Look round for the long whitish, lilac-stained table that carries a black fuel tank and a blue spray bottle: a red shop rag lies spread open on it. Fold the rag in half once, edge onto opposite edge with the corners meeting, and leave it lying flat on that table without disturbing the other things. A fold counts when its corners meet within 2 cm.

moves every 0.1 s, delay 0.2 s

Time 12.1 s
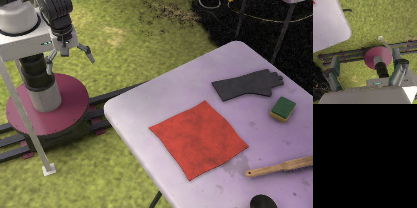C550 R432707462500600500408500461126e365586548

hold
B500503500
B500511500
B500522500
B500534500
B500545500
B500554499
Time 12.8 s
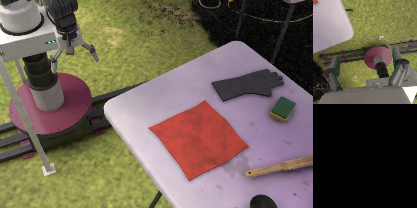C550 R440707465501600500408501461126e372586551

B500561499
B500565499
B500568500
B499570500
B499570500
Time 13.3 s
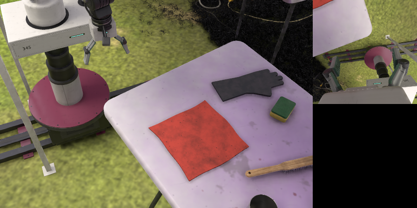C550 R468707477500600500408500461126e401586563

B500567499
B500562499
B500555499
B500548500
B500538500
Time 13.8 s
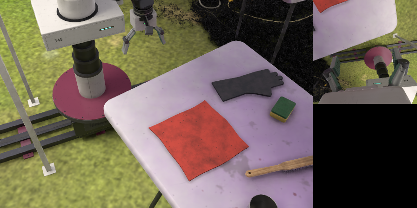C550 R499707490500600500408500461126e432586576

B500528500
B500516500
hold
hold
hold
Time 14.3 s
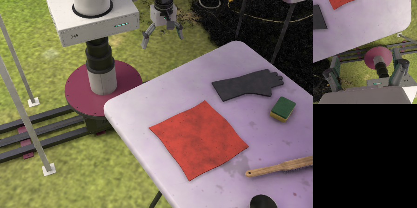C550 R511707495500600500408500461126e444586581

hold
hold
R512507493500499500460
R524515485500497500460
R538524476500496500460
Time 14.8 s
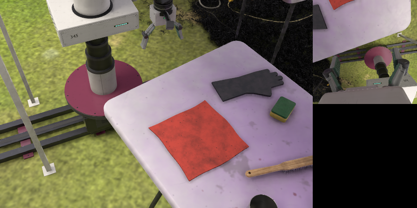C550 R511708495500600500408500461125e444586580

R544529473500496500460
R546532472500496500460
R546534471500497500460
R545537472500496500460
R544539474500496500472
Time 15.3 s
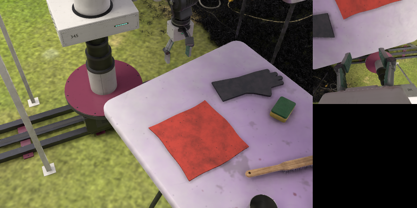C550 R529720484500600500410500456060e460593564

R541542475499496499500
R539545476499496499500
R535549478499496499500
R532551480500496500500
R524548485500497500500
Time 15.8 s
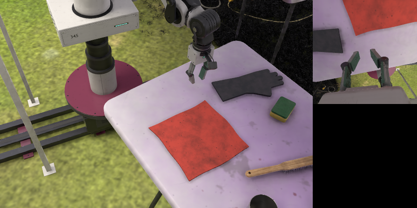C550 R548740473500600500413500450032e477607548

R517540489500497500500
R510526494
hold
hold
hold
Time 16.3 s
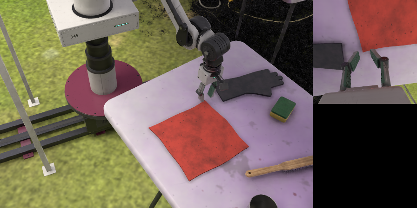C550 R554753469500600500415500447032e486619540

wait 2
R500501500
R500504500500499500500
R500506500
R500507501
R500507501500499500500
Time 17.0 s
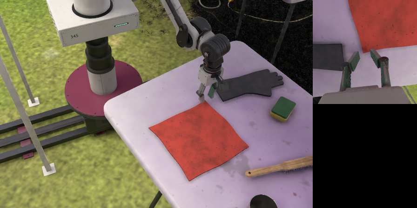C550 R554754470500600500415500447032e486619540

R500507501
R500507500
R499507500
R499508500
R500508500
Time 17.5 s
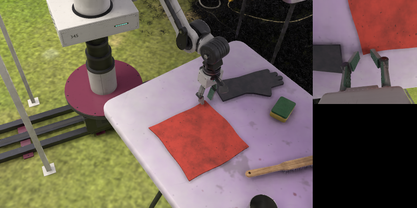C550 R554757470500600500416500446032e487621539

R500507500
R500507501
R500507501
R500508500
R500507500
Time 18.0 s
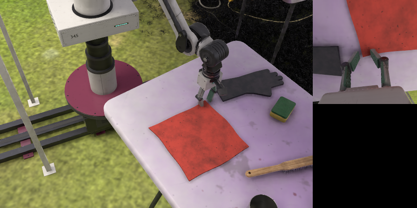C550 R554761470500600500416500446032e488622538

R500500500
hold
hold
hold
hold
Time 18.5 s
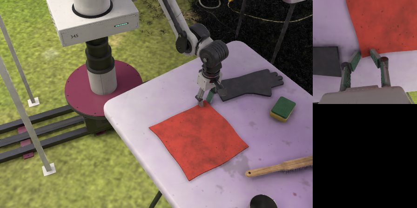C550 R554761470500600500416500446031e489622538

hold
R500502499
R500504499500499500469
hold
R500504500
hold
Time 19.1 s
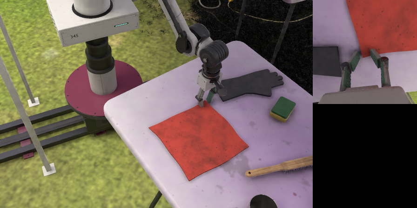C550 R554761470500600500416499446027e489623538

hold
hold
R500502500
R499497499
R497491498
R494485496
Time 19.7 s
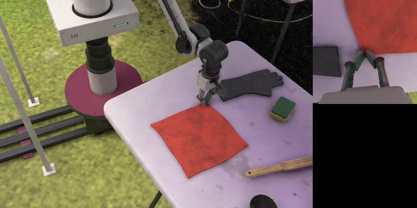C550 R554761470500600500416499445005e488622538

R491481495
R492485496
R495491497
hold
hold
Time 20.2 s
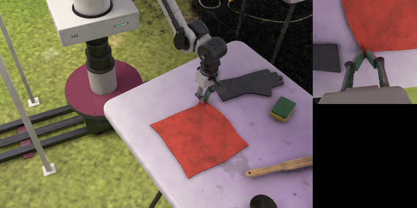C550 R551755468500600500416500445005e485619539

hold
R491490496503500496500
R481479492505500492500
R469469487507499488500
R463466485508499487500
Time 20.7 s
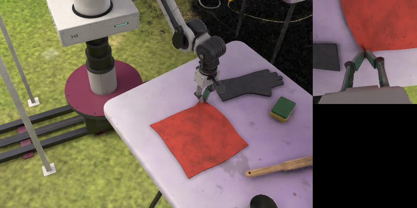C550 R547751466505600503417506445005e482617539

R458466483508499487500
R455469482508499487500
R452476481508499487500
R451484478508499488500
R451495475509499488500
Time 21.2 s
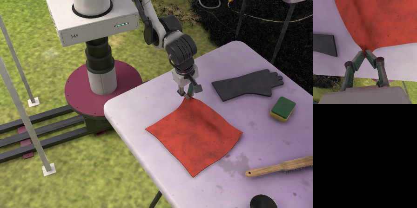C550 R531738459521597514420526446005e466609538

R453504473509499488500
R459511474508499487500
R467513478507499488500
R479510486505499492500
hold
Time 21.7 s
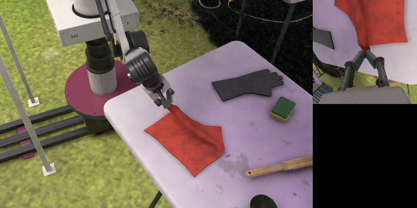C550 R513739448538589526427546449004e455614526

hold
hold
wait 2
R490501493500499500500
R481503486500497500500
R473508480500496499500
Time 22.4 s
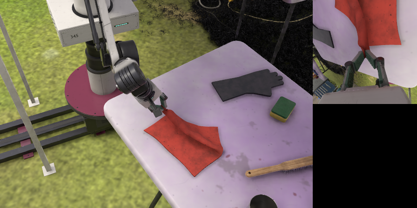C550 R510741446540587529429550450004e454616524

R473513479500495500500
R477521481500495500500
R482527485500495501500
R487531489500495500500
R490530493500495500500
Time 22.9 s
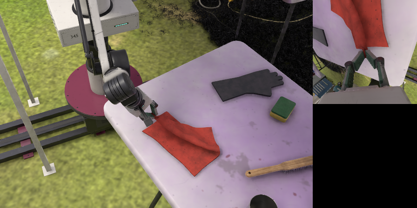C550 R500747438539587532433550445004e451623516

R493525495500496500500
R496520497500496500515
hold
R499505499
hold
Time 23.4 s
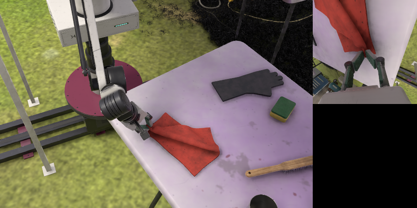C550 R497757435537586534436550441014e451631510

hold
R499494498
R499487496499499501500
R503479494497494502500
R511475495493488503500
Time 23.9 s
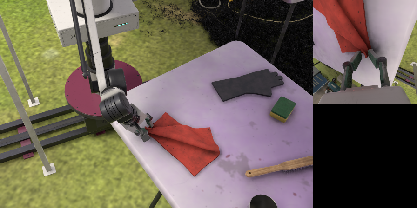C550 R497757435537587534437550441020e451630510

R526475497491483504500
R538477500490482504500
R548483502489482505500
R552489505489482504500
R553494506489482504500
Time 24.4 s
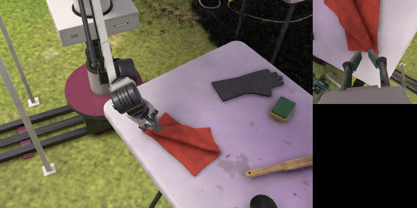C550 R506747433526591531448540425020e458626516

R554497506490482504512
R554499506489482505500
R554501506489482505500
R554503506489482504500
R553505506489482504500
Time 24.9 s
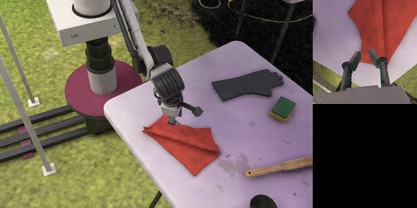C550 R528744437513597521469524408031e471626522

R554506505489482504500
R553507505489482504500
R549507503489482504500
R542507503490483504500
R528504502493488503500
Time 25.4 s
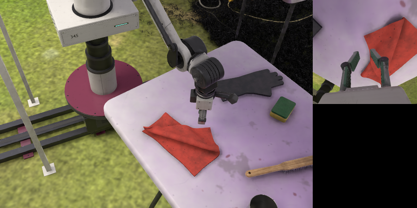C550 R551747440503600508494508401032e484630526

hold
hold
hold
hold
R492509496500499500500
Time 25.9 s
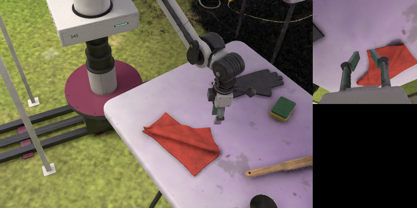C550 R560748440500600500507500400032e488632528

R484518492500498500500
R480526490500497500500
R483526492
R489523495500498500500
R494519497500498500500
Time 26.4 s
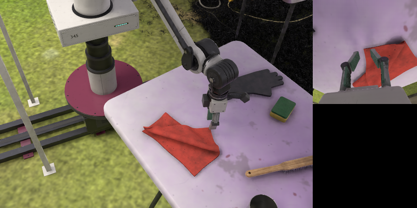C550 R554756437500600500510500400032e487635525

R497514499
R499511500
R500507500
R500504500
hold
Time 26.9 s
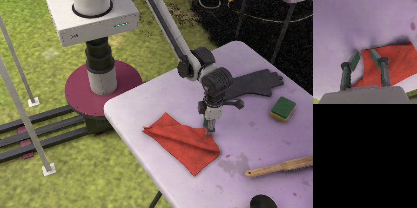C550 R553761437500600500511500401032e488637523

R500503501501500500467
hold
hold
hold
R500502500
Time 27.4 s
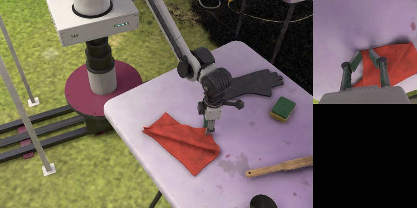C550 R553761437500600500511500401011e488638523

hold
R500502500
R500496498
R499488496
R497481491
R495478488
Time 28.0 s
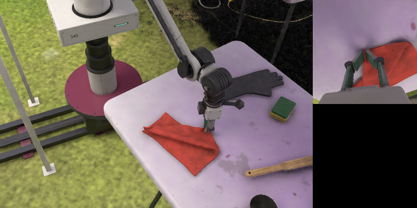C550 R553760437500600500511500401005e487637523

R496483489
hold
hold
hold
hold
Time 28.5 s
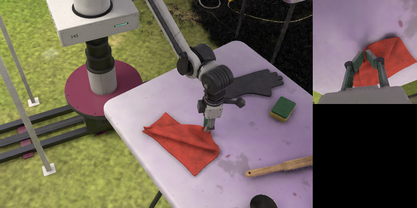C550 R552754433500600500511500401005e486636523

R498494496502506498500
R497487493505512495500
R494480488507517493500
R493477486507519492500
R492477483507519492500
R491478482507520492500
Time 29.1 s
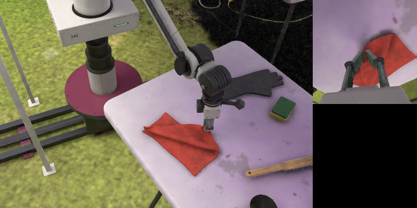C550 R551748430507600506495507400005e482635521

R490480480508519492500
R489482478508519492500
R488486476507519492500
R488491474507520493500
R489496473507520493500
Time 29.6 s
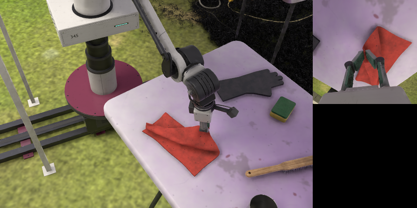C550 R547740422519597513471518406005e476636516

R489501472507519492500
R490506473507519492500
R491509473507519492500
R493510476507519492500
R494509480507518492500
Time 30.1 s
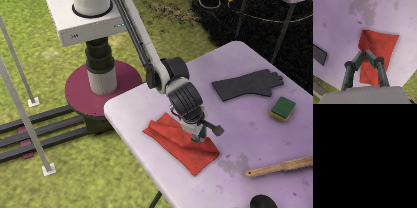C550 R543740410533593516449532420005e471643509

R496505488505513494500
R498503494
hold
R501500500500501500500
hold
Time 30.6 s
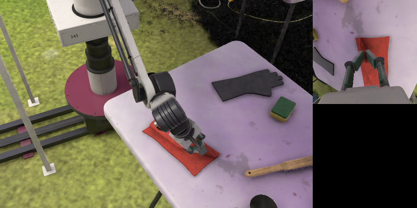C550 R541743404544588516437543435005e468648505

hold
hold
R497504490
R494510481
R492519475499500500500
R492525478
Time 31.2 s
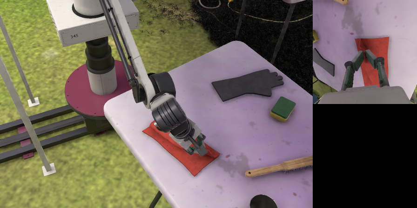C550 R540744400544589515437542435005e468651504

R494527484
R495528488
R497524492499501500500
R498519495499501500515
R499511497
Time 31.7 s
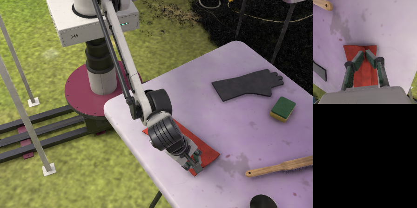C550 R538754394544589514437542435005e468663499

hold
hold
R499499500
R497493500
R493486499
R487476500499500504500
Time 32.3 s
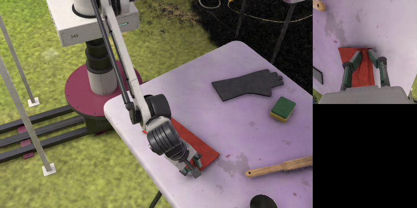C550 R538757393544589513437541435020e468664498

R482469501498500508540
R476461506497500512540
R472456512496500513540
R470454519496500513540
R469454525496500513540
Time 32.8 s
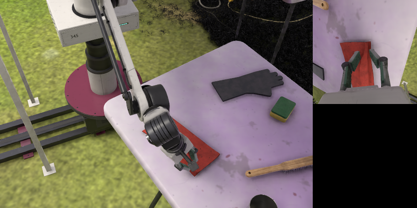C550 R530743394534593510433532433046e466651503

R469458530497500514540
R470460535497500514540
R471464539497499514538
R472466542497499514500
R473470542497500513500
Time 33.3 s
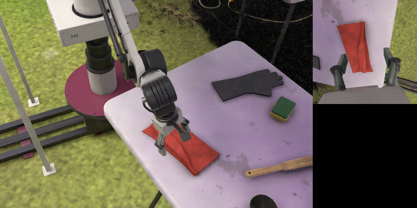C550 R518727405518598505428516432109e462627517

R476475539497500513500
R484484527498500509500
hold
hold
hold
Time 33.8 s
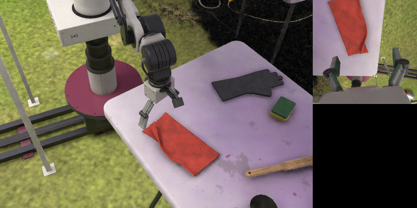C550 R507716420501600500427501431126e459612530

R500500500
hold
hold
hold
R500500500
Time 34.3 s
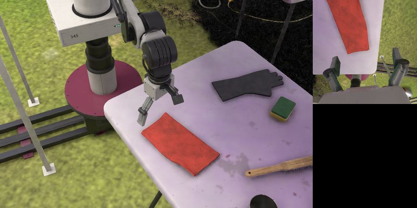C550 R507716420500600500427500431126e459612530

hold
hold
hold
hold
hold
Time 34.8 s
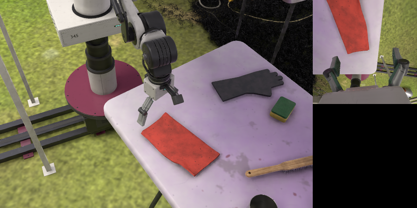C550 R507716420500600500427500431126e459612530

done
